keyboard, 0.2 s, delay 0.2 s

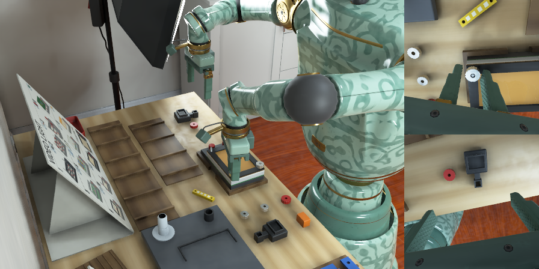R -14 707 1287, -1 100 0, -44 0 90, 110. L 76 761 935, 0 100 -1, -16 1 99, 28. Base. Camera 825, 0 57 82, 100 1 0

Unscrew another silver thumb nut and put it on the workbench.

L> e26
